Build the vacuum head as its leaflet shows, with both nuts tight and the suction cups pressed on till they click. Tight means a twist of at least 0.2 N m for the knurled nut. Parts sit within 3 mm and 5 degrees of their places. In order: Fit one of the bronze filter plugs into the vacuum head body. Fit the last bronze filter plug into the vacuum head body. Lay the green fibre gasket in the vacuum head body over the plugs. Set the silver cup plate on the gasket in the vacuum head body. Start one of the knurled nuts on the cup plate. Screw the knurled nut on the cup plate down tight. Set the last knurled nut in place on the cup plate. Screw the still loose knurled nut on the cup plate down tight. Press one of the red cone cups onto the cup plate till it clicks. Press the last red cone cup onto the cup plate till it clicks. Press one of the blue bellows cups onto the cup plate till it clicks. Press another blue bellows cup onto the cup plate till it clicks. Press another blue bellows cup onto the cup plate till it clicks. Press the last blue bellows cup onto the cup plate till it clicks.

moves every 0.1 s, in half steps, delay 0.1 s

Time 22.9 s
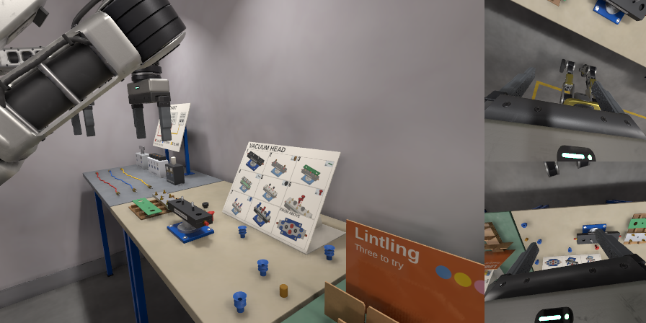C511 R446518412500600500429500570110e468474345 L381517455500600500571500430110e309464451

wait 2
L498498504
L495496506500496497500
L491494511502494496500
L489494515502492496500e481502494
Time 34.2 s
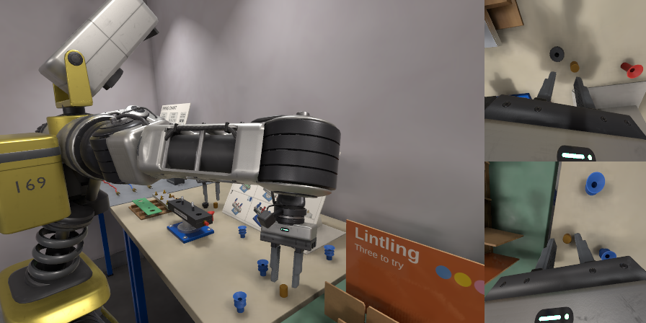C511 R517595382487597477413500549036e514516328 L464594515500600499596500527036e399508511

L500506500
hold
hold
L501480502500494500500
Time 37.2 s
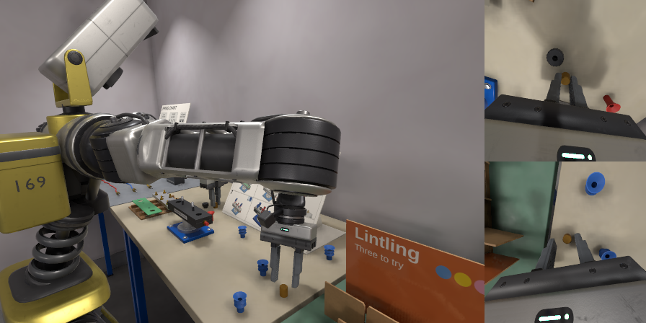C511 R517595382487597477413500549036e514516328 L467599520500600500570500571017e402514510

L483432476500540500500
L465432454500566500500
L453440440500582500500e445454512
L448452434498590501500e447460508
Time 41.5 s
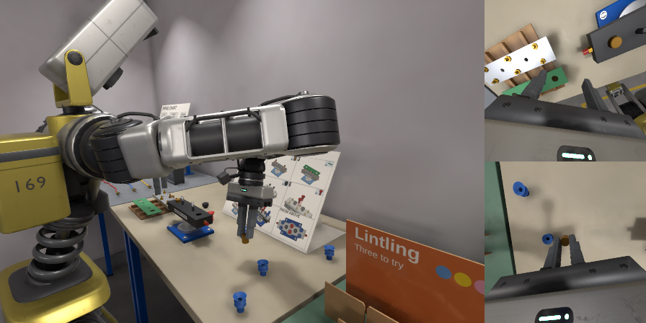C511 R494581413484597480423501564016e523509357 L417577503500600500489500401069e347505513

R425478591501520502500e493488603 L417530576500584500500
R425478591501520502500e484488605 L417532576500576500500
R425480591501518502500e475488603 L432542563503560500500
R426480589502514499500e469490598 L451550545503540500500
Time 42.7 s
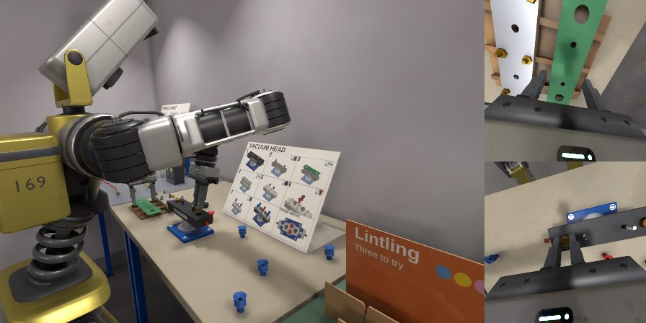C511 R461576452479596485441500581016e512505403 L391595526500600500420500440069e327517504

hold
R502504499502500499500 L500504500
R500508500500500497500 L500510500500502500500
R500512500500500497500 L500516500
R500516500 L500518500
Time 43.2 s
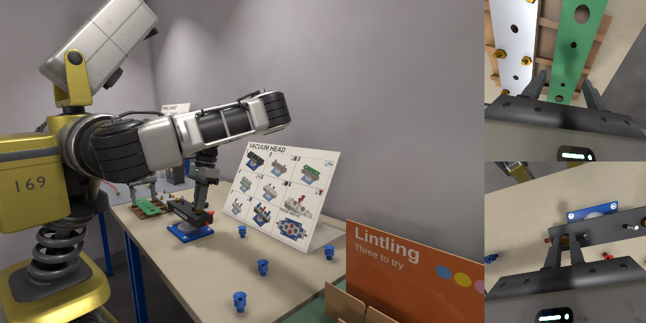C511 R461577452480597485441500581016e512505403 L392596526500600500419500441069e327517504

hold
R500504500
L500500500
hold
hold
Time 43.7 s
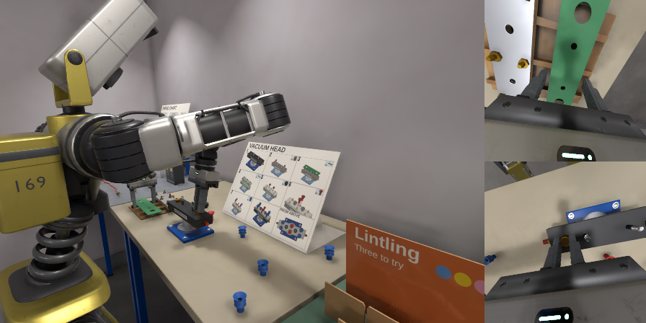C511 R461579452480597485441500581016e512506403 L392598526500600500419500441069e328517505

R500506500
R500512500500500500514 L500500500500500500460
L500500500500500500460
R500502500 L500500500500500500460
L500500500500500500490
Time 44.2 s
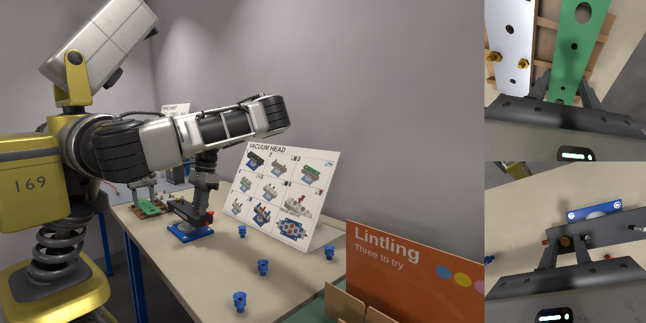C511 R461581452480597485441500581030e512507403 L392598526500600500419500441055e328517505

R500496500 L500496500500500500490
R502474499500502500500 L500474500500500500490
R508450497498508501500 L500446500
R530442491500516503500 L503418498
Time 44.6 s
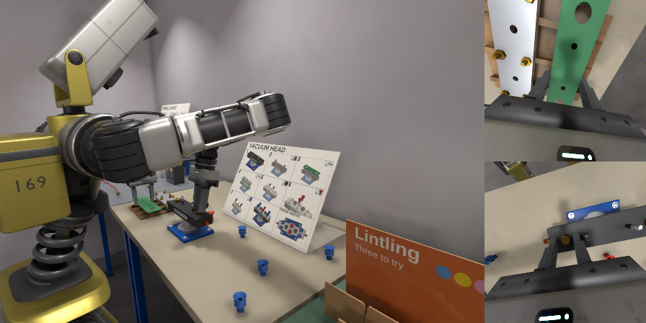C511 R461577452480597486442500581030e512506403 L392594526500600500419500441055e327517504

R557448484500524503514 L507400493
R585462474498534504500 L524400478
R601474470498542504500e529492413 L541416461
R610478468498546504500e524494409 L560446443
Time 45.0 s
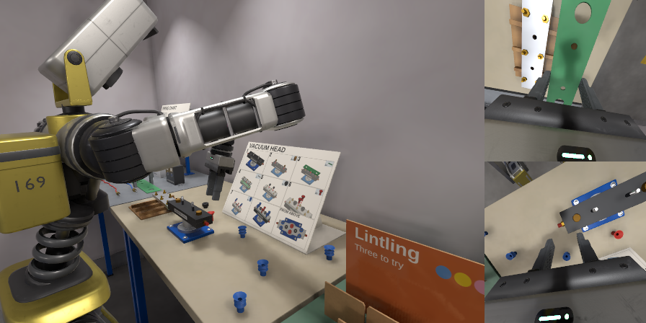C511 R476567447475596490461500592044e518502390 L395574522500600500419500441055e325515502

R613478469498550504500e518500411 L574472428
R613478469499556506500e512506417 L581488420
R610478468499558506500e506504422 L581496420e580464536
R609478467499560506500e502504430 L581500420e594464531
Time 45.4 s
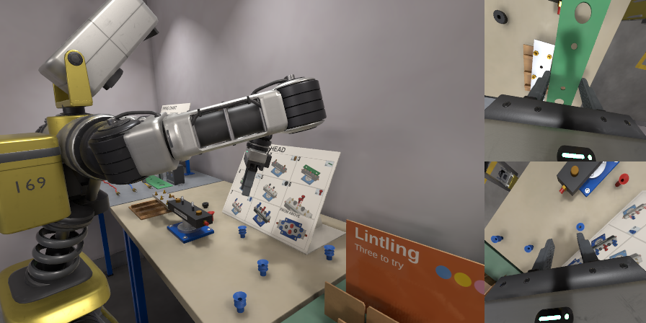C511 R501562440469595500500500600044e522502371 L411568507499600501419500441055e337510510

R610478468501562504500e499504437 L581500420e602470526
R610478468502566506500 L582502419e612474519
R610478468502566506500 L582502419e613474510
R610478468503566505500 L579502422
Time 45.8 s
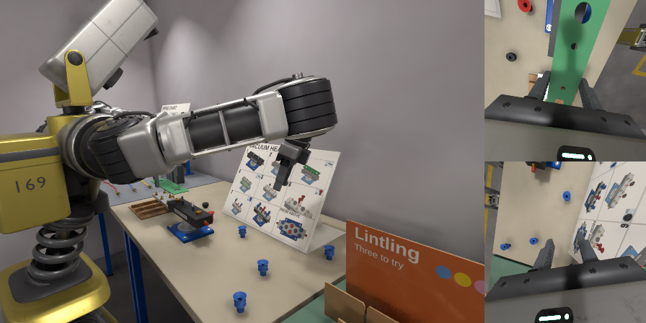C511 R525557433468593517548500588044e522503356 L429568489499600501419500441055e360502515

R610478468505568504500 L575502427
R611478470505568504500 L565506439
R611478470504566502500 L550510452
R607478471506562501500 L529518472
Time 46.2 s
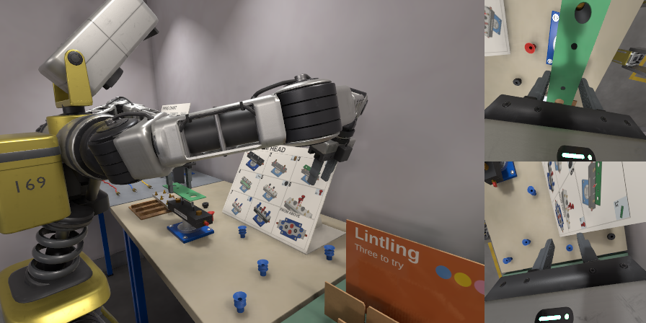C511 R549552426478591534585500553044e521504348 L444569474499600500419500441055e384500514

R599482474506558501500 L512522489
R584500484506552501500 L503514498
R568522503504544499500e503500515
R551556523503544498500 Le499492498
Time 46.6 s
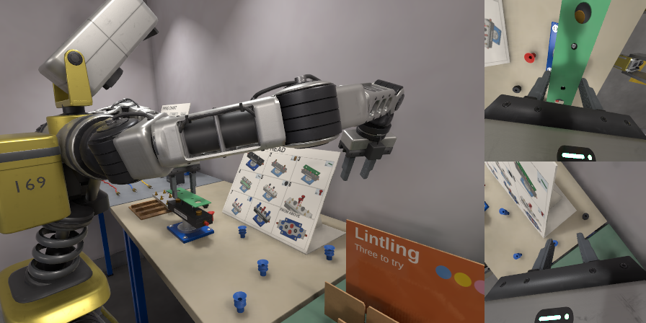C511 R570550422494589544599501513044e521505348 L447572471500600500419500441055e390501513

R536582540504548499500
R528600549504550499500
R526602553503548498500
R526602553505544497500
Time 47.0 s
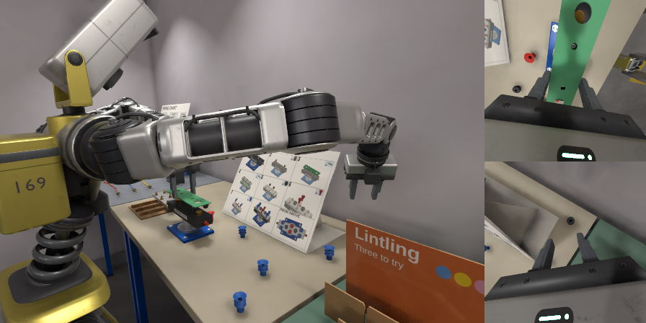C511 R578568430510588546597500477044e522509353 L447572471500600500419500441055e390500513

R526598550505538497500
R521588544503528498500
R517572537502518499500
R513552528502510499500
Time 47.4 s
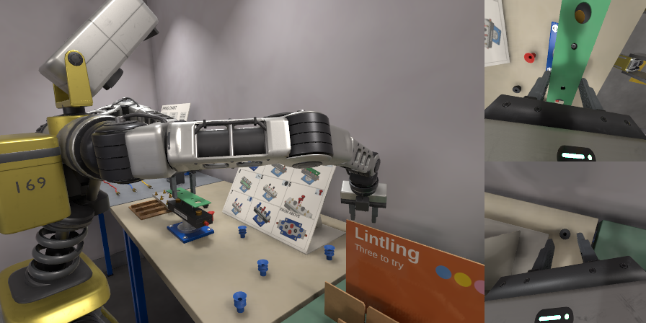C511 R584588440523587544588500453044e524516365 L447572471500600500419500441055e390500513

R507534520
R503516510
R500506503
hold
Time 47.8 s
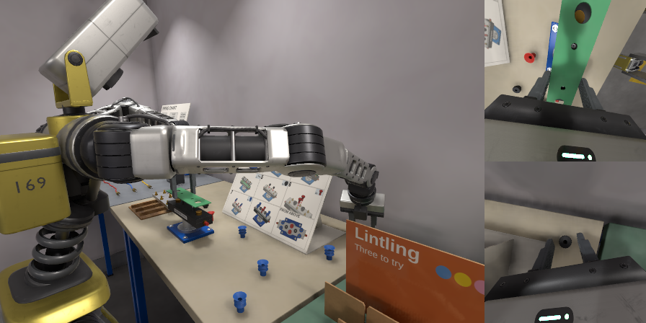C511 R585594443525587544587500450044e523522372 L447572471500600500419500441055e390500513

hold
L500506500
L500512500
L500514500
L500514500
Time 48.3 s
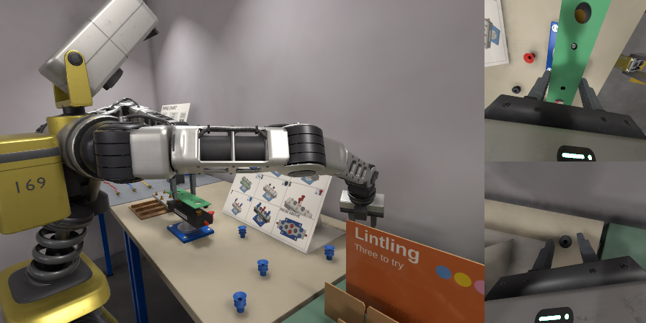C511 R585594443525586544587500451044e523522372 L447574471500600500419500441055e390501513

L500510500
hold
hold
hold
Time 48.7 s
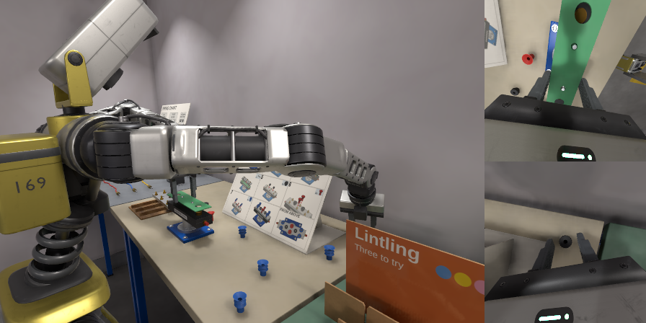C511 R585594443525586544587500451044e523522372 L447576471500600500419500441055e391502513

L500510500
L500520500
L500522500
L500518500
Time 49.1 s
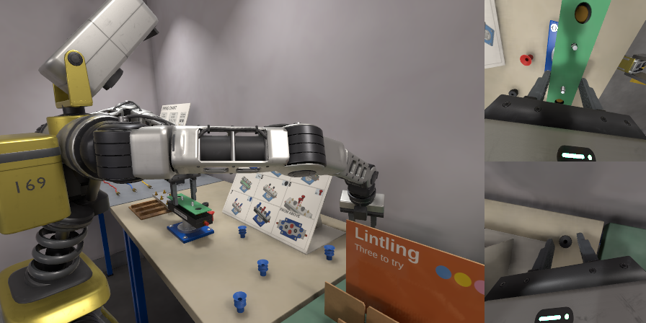C511 R585594443525586544587500451044e523522372 L447579471500600500419500441055e391503513

L500514500
L500510500
L500506500
hold
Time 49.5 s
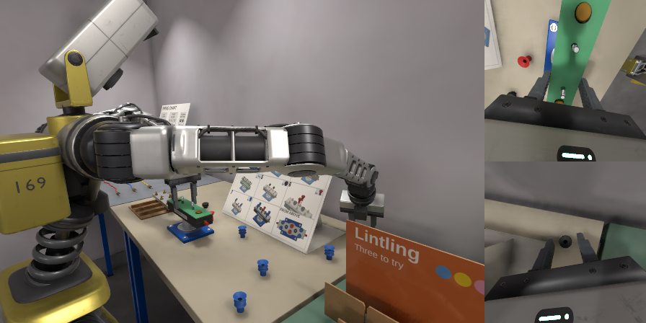C511 R585594443525586544587500451044e523522372 L447581471500600500419500441055e392505513

hold
L500502500500500500515
hold
hold
hold
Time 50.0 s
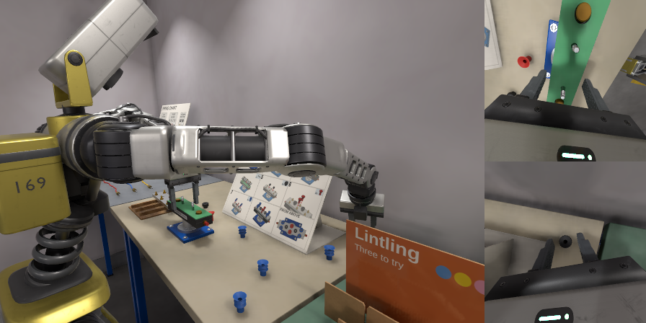C511 R585594443525587544587500451044e523522372 L447581471500600500419500441070e392505513

L496490505
L493474510
L482470533
L464476567
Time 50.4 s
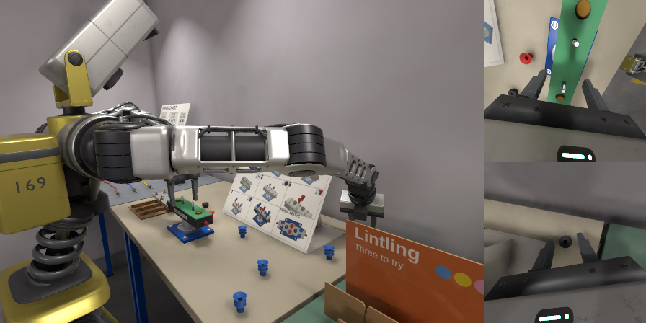C511 R585594443525586544587500451044e523522372 L446578473500600500419500441070e390504513

L450486592500500500504e403498515
L443494602500502500500e398502509
L442500605e399508503
L441500606500502500500
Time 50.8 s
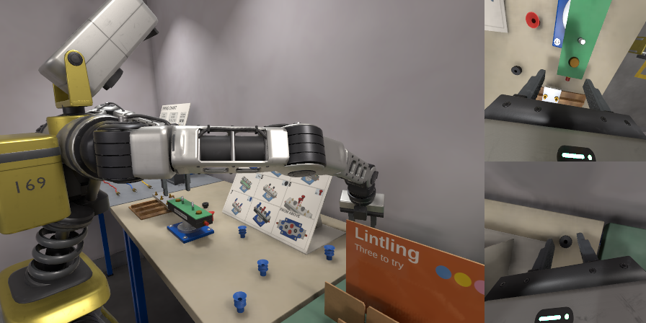C511 R585594443525586544587500451044e523522372 L435575493500600500419500442074e371504516

L441500606501504502500
L441500606
L442508605501502502500
L445518603500502500500e457510489
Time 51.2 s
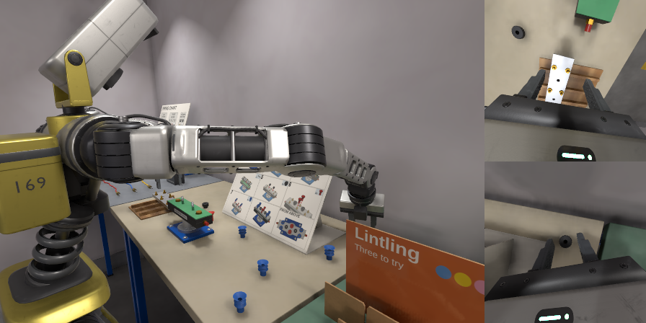C511 R585594443525586544587500451044e523522372 L421576517500600500418500443074e352508515

L453534585
L469552559
L482556533
L494546512
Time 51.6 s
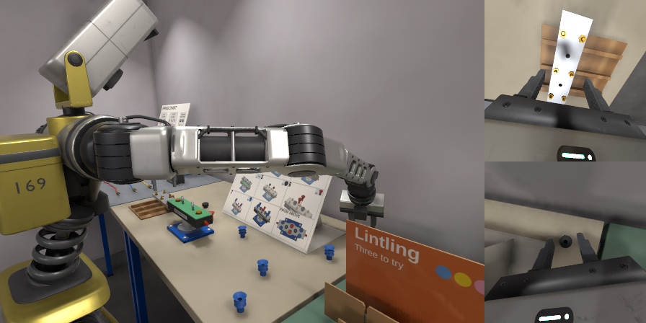C511 R585594443525586544587500451044e523522372 L412585533500600499417500444074e345511513

L500528503
hold
hold
L500500497500502500500
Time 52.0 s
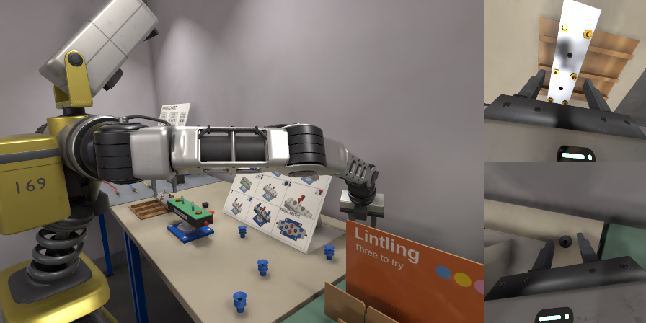C511 R585594443525586544587500451044e523522372 L412590534500600500417500444074e346513514

hold
L500500500
L500506500
L500516500
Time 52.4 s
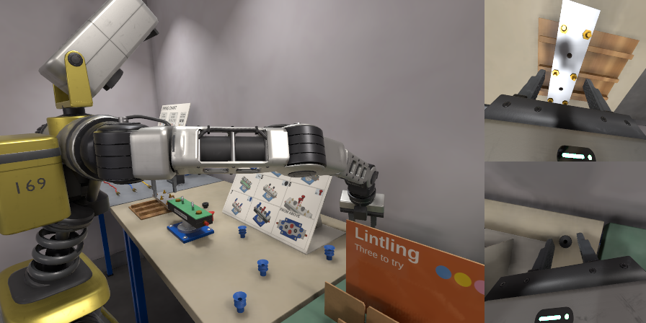C511 R585594443525586544587500451044e523522372 L412590534500600500417500445074e346513514

L503526500
L503536500
L500532500
hold
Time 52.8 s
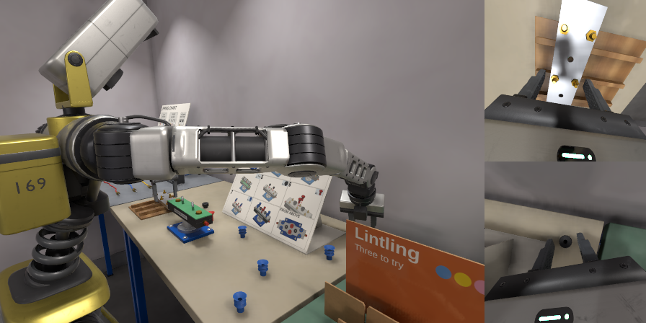C511 R585594443525587544587500451044e523522372 L412596534500600500417500445074e348515514

L500502500
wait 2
L500500500500502500460
L500500500500502500460
L500500500500500500460
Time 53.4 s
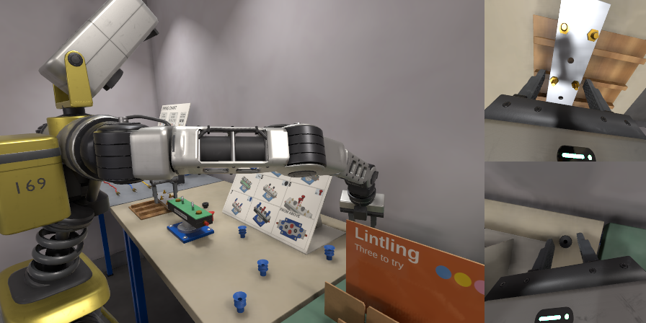C511 R585594443525586544587500451044e523522372 L412597534500600500416500445066e348515514

L500500500500500500490
L500486500500500500490
L500462500500500500490
L502430499e489476495
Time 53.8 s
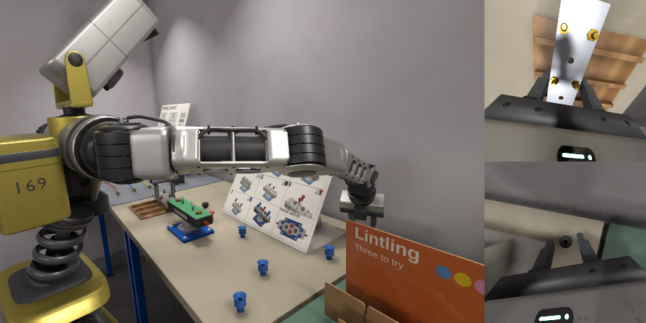C511 R585594443525587544587500451044e523522372 L412595534500600500416500445056e348515514

L502400496502498499500e485468493
L510394483
L521404463500498500500
L534428441
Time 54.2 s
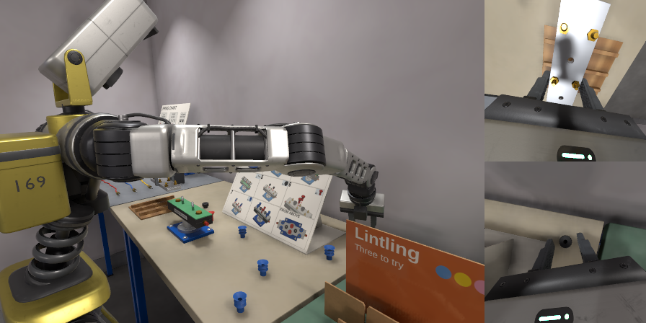C511 R585594443525586544587500451044e523522372 L414575531500600500417501444056e345510513

L546454420
L553478406500498500500e546476509
L555490402e556476509
L555496402498498501500e566480510
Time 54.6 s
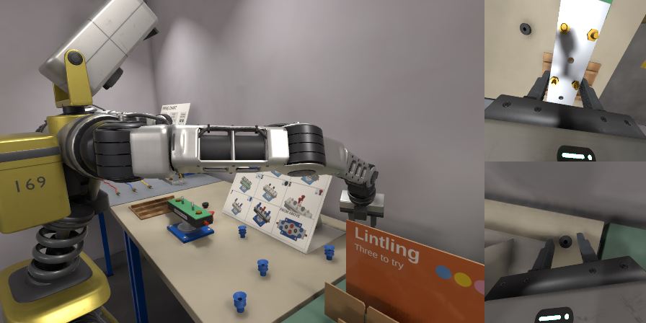C511 R585594443525587544587500451044e523522372 L424567513500600501418501443056e351505514

L555498402497498500500e576482507
L557498401499498498500e581480504
L554498400e589482498
R500500500 L554498403500498500500e595484492
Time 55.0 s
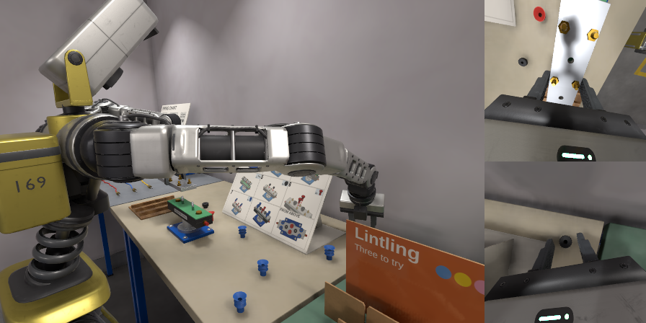C511 R585594443525587544587500451044e523522372 L436567492500600500419500442056e367501516

L553498406e593482485
L548502416e583486482
L540506432e570496482
L526512454e550502487
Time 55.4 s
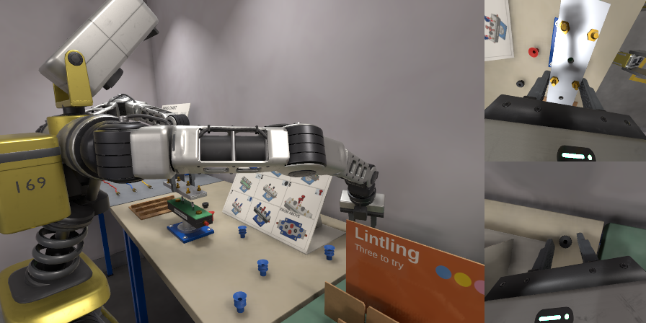C511 R585594443525587544587500451044e523522372 L447568472500600501419500441056e387497513

L513518476e525506494
L504516492e509506499
hold
L500498500
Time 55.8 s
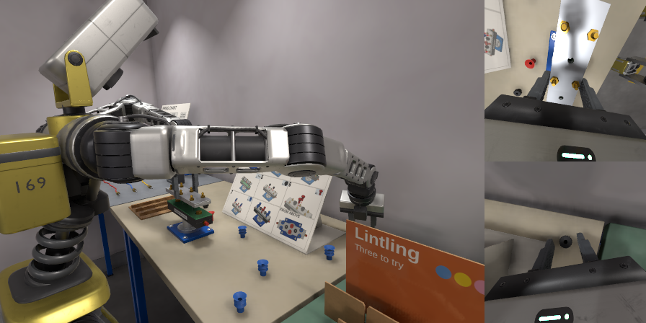C511 R585594444525587544587500451044e523522372 L450571467500600500419500441056e395498511

hold
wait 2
L500502500
L500508500499500498500
L500512500
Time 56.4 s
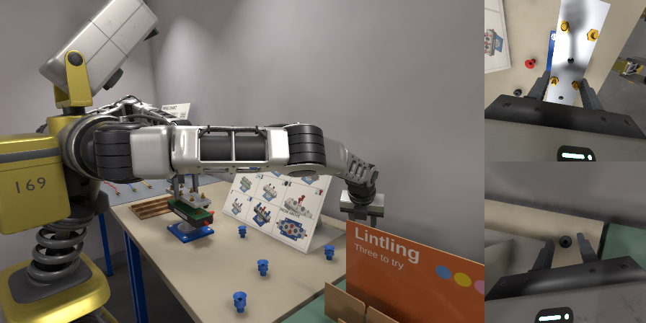C511 R585594443525586544587500451044e523522372 L450572467500600500419500441056e395499511

L498512501
L500508500
hold
hold
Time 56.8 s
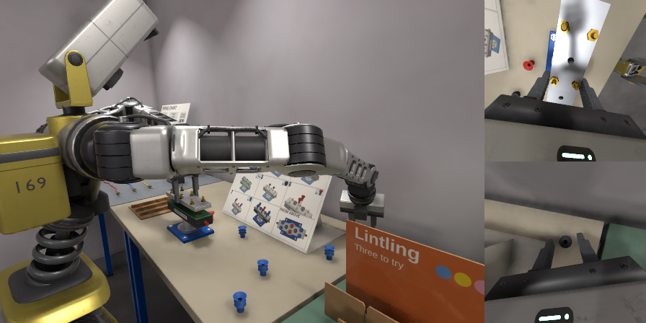C511 R585594443525587544587500451044e523522372 L450575468501600500419500441056e395500511

hold
L500506500
L500516500
L500520500
L500518500
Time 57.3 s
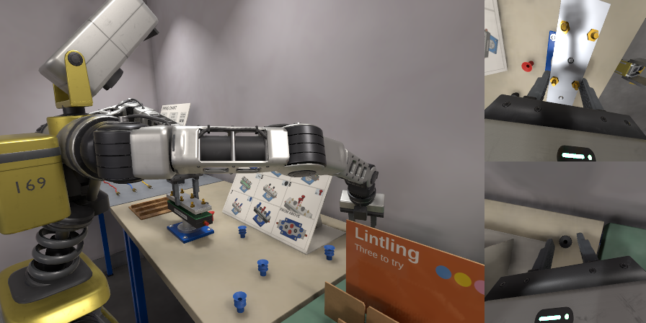C511 R585594443525587544587500451044e523522372 L450577468501600500419500441056e395502511

L500514500
L500510500
hold
hold
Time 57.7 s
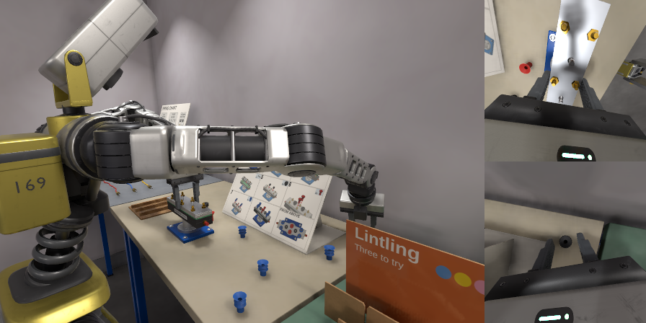C511 R585594443525586544587500451044e523522372 L450580468500600500419500441056e396503511

L500508500500502500514
hold
hold
hold
L497494500500498500500
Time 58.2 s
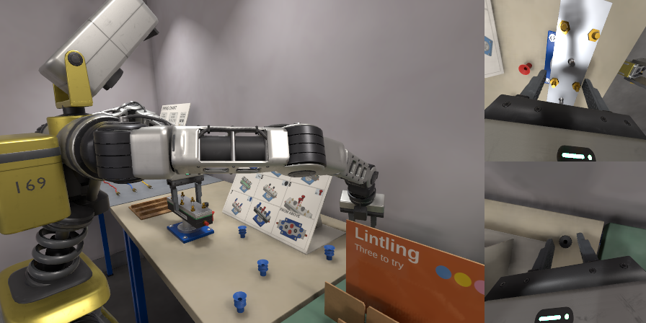C511 R585594443525587544587500451044e523522372 L450581468500600500419500442070e396504511

L499470498500496500500
L500442500500490500500e488462496
L501414502500478500500
L501400504500468500474
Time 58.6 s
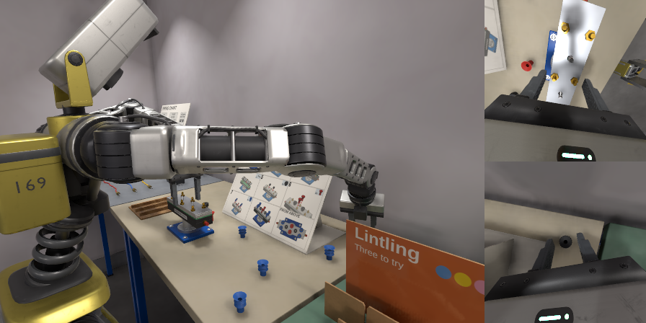C511 R585594443525587544587500451044e523522372 L450574468500600500421500439070e395500511

L502414520500464500500
L505438545500460500500
L510468579500452500500
L512490607500442500500e467502509
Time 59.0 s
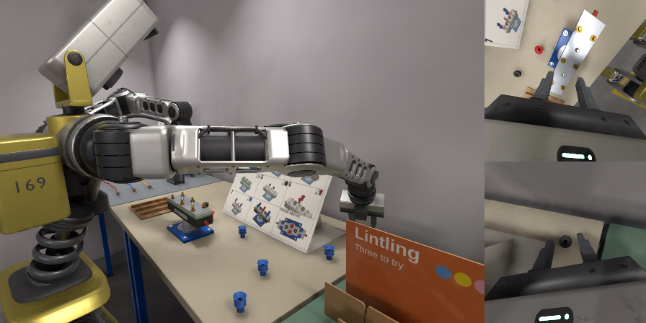C511 R585594443525586544587500451044e523522372 L450556472501600500440500420044e389492510

L513500618498436501500e471504508
L514500620500432500500
L514502620501430502500
L513504618501432502500
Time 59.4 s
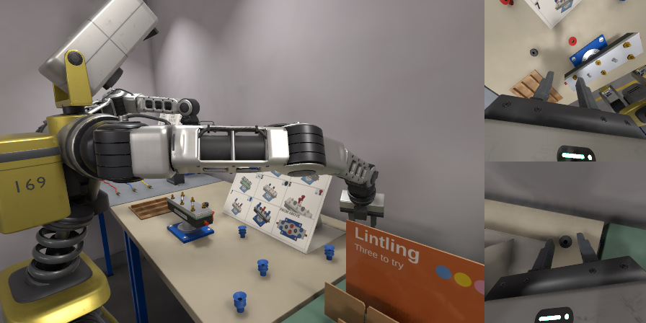C511 R585594443525586544587500451044e523522372 L453555497501600499484499401044e382493512

L512512602503440500500
L511528581502448499500e513512501
L508560549502450499500
L503592522503450500500
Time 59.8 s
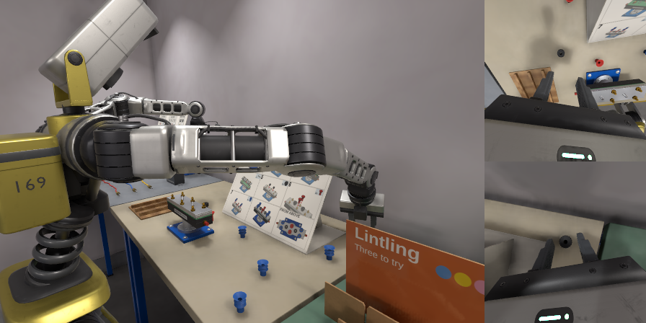C511 R585594443525586544587500451044e523522372 L456558519500600499530499405044e384496513

L502612506501450502500
L500616500500454500500e516544506
L500602500502466499500e517538503
L500584500502478499500e511538502
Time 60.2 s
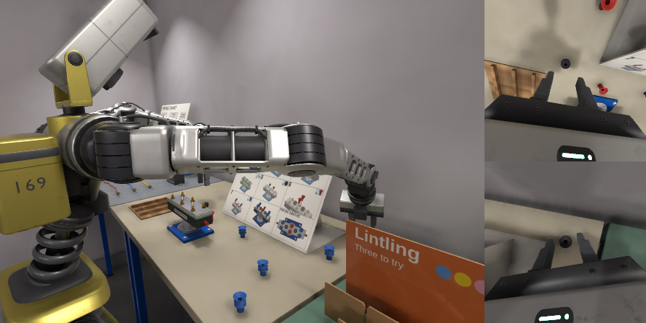C511 R585594443525587544587500451044e523522372 L456580522499600500563500423044e387505514

L500562500502488499500e510528500
L502540499
L502518499
hold
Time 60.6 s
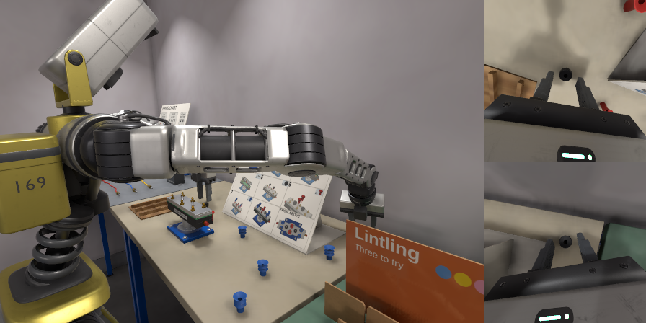C511 R585594443525586544587500451044e523522372 L456595522500600501571501430044e390512514

hold
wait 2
L500506500
L500514500
L499520498
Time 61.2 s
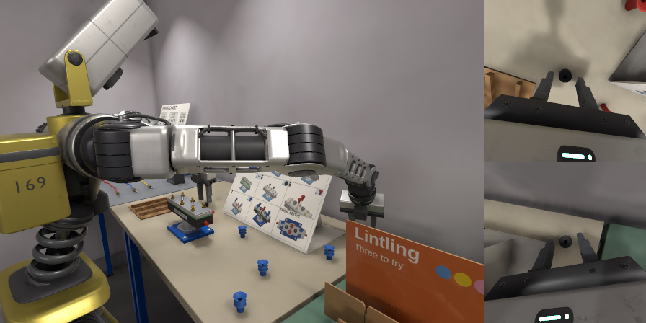C511 R585594443525586544587500451044e523522372 L456596522500600501571500430044e390512514

L499522498
L500516500
hold
hold
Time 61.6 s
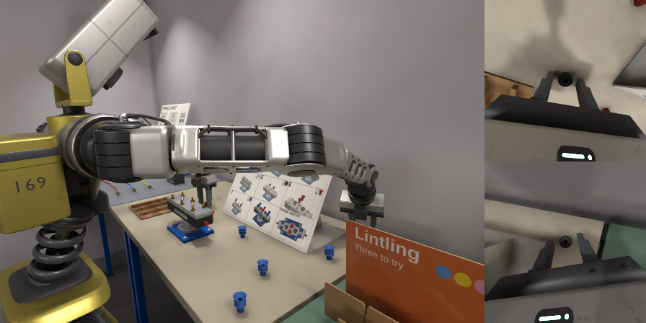C511 R585594443525586544587500451044e523522372 L456600522500600501571500430044e391514514

hold
L500500500499500498460
L500500500499500498460
L500500500498500501465
hold
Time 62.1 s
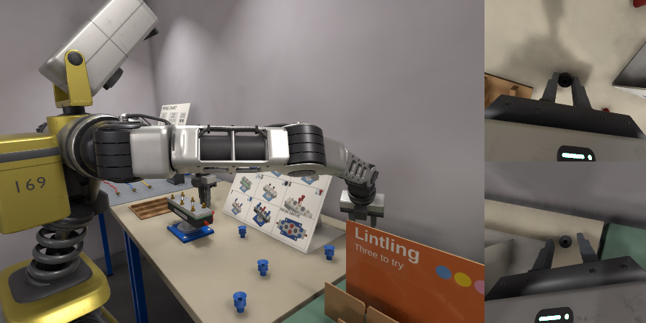C511 R585594443525586544587500451044e523522372 L456600522501600500571500430026e391515514

L499484498500496500500
L496456498500492500500
L491432494500482500500
L480422485500466500500e468452503
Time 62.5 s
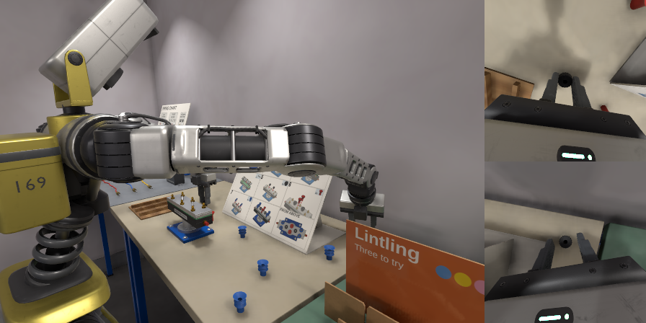C511 R585594443525587544587500451044e523522372 L456596522500600500573500432026e389512515

L472426478500456500500e464448501
L469440473500456500500
L469448456498448501500
L471442432498430501500
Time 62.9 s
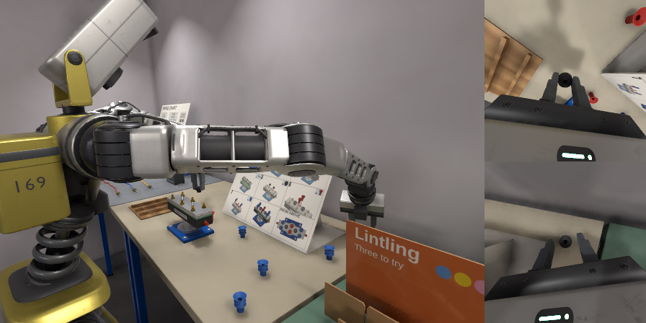C511 R585594443525586544587500451044e523522372 L450580518501600500590500456026e381502515

L477440409498416501500e482450488
L483446394500410500500e496446483
L490456389498414501500e513452481
L493466390498424501500e525458480
